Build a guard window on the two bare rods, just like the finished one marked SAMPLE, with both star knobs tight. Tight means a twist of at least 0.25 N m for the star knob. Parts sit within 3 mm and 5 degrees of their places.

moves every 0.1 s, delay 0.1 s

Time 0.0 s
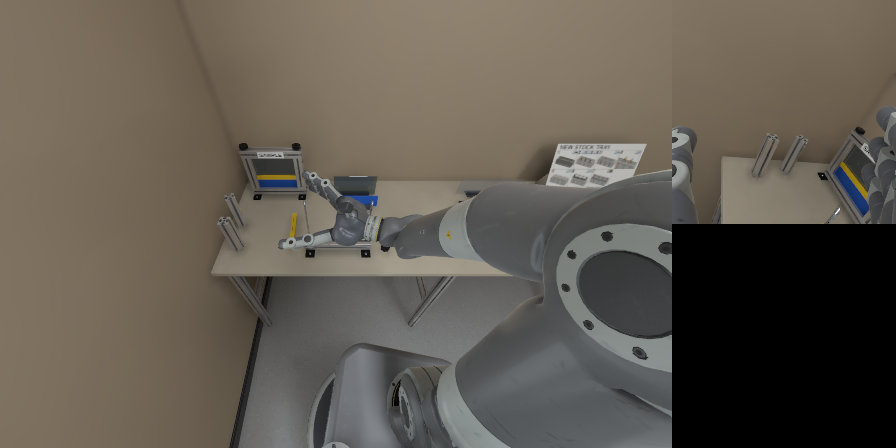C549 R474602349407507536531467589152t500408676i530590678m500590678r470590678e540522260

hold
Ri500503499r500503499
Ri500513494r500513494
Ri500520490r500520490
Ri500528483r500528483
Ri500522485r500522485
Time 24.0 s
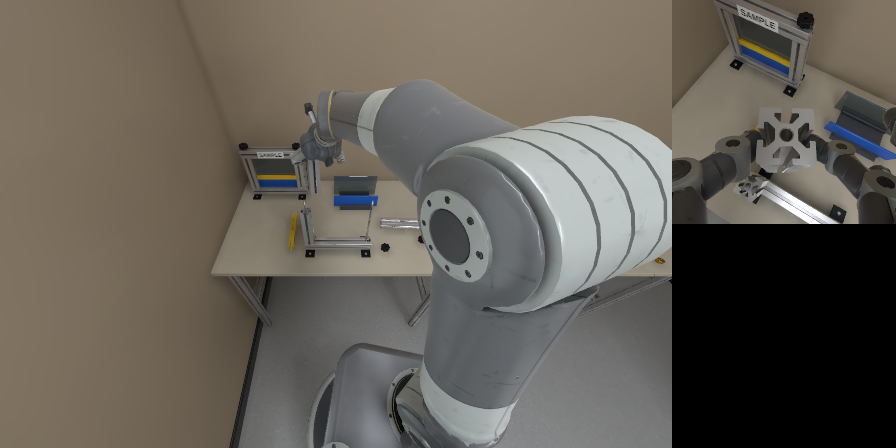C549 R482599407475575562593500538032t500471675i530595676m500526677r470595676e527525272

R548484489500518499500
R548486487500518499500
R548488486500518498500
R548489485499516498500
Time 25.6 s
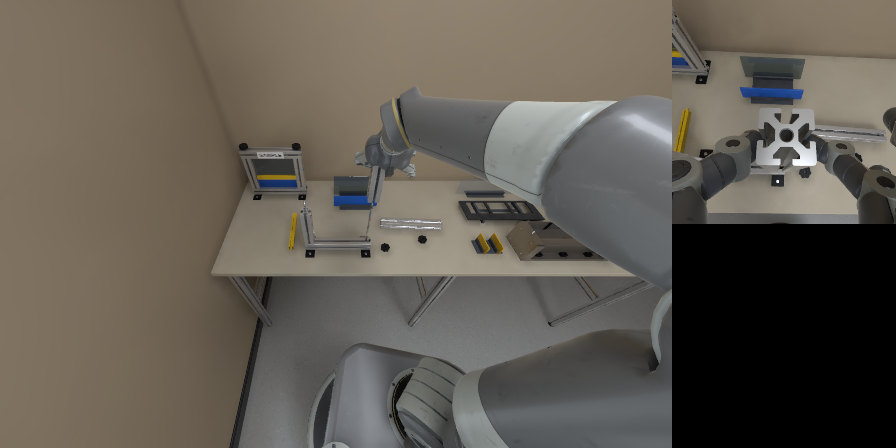C549 R528595391502575566600499498032t500471675i530595676m500526677r470595676e549522251

R500502499
R501505499
R501506500
R500507500
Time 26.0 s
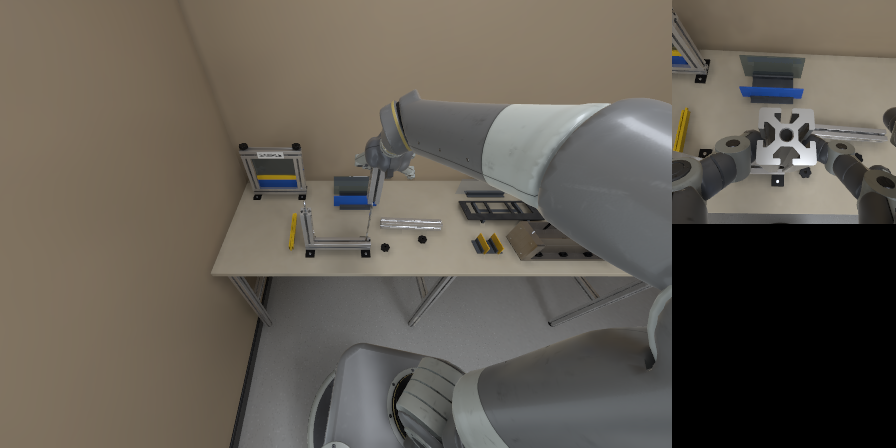C549 R528597391502575566600499498032t500471675i530595676m500526677r470595676e549522251

R500509499
R500509499
R500505499
hold
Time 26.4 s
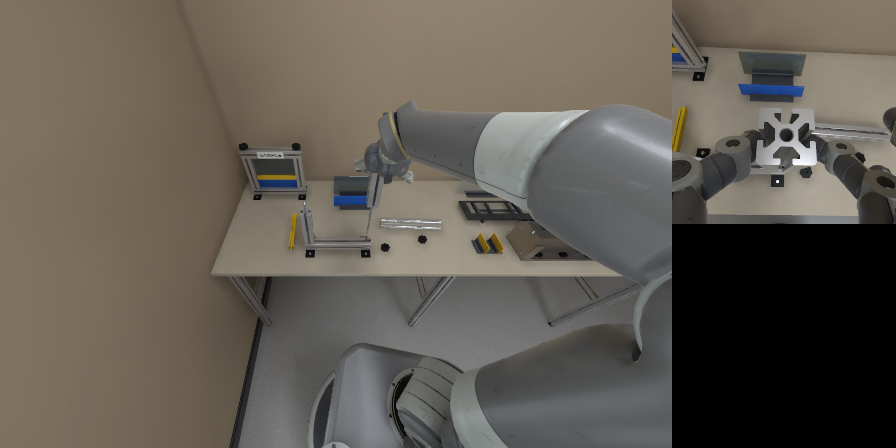C549 R528601391503575566600499497032t500471675i530595676m500526677r470595676e548522252

hold
R500504499
R500513500
R500525500500501500500
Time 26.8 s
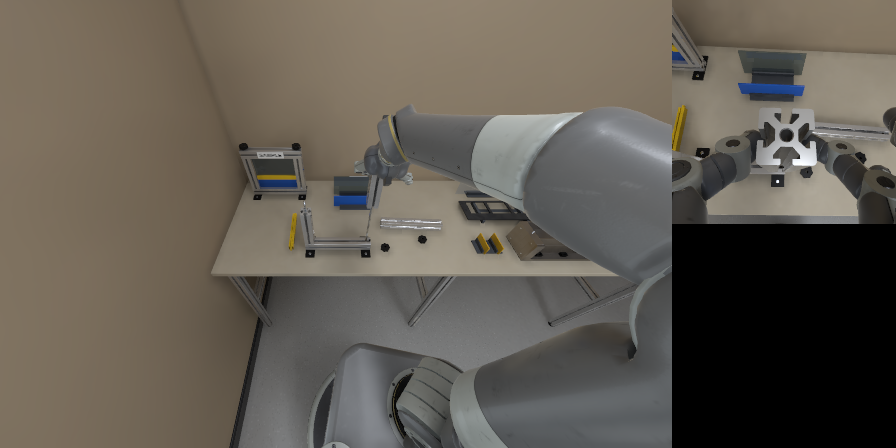C549 R528604391502575566600499498032t500471675i530595676m500526677r470595676e546522253

R500534500
R499541500500500499500
R500543500
R500545499500500500500
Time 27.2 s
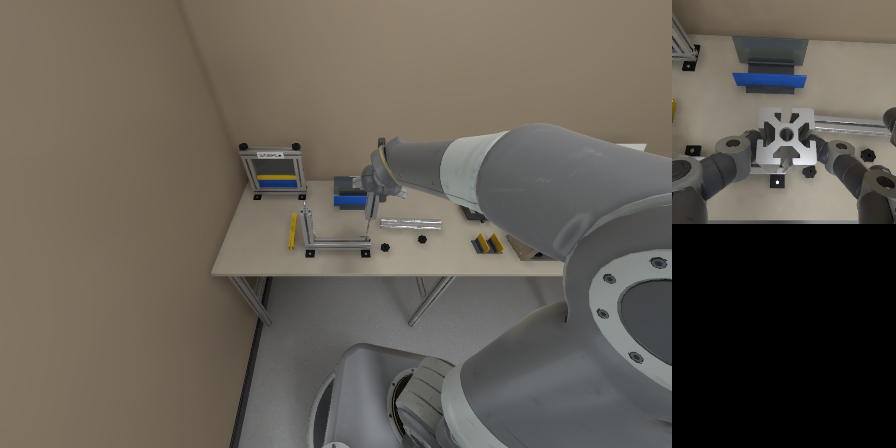C549 R528619391504575566600498497032t500471675i530595676m500526677r470595676e542522258

R501545499
R501545499
R501543499
R501540500
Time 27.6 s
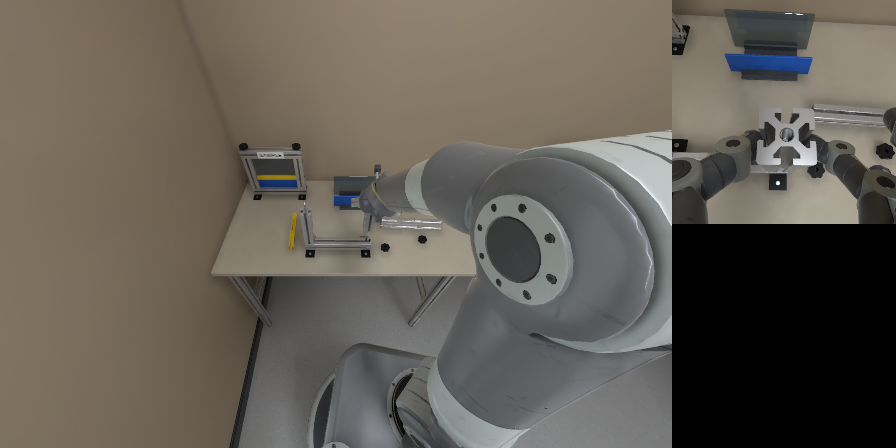C549 R528639391503575566600498497032t500471675i530595676m500526677r470595676e532524268

R501534500
R501524499
R501516500e487507512
R501510500
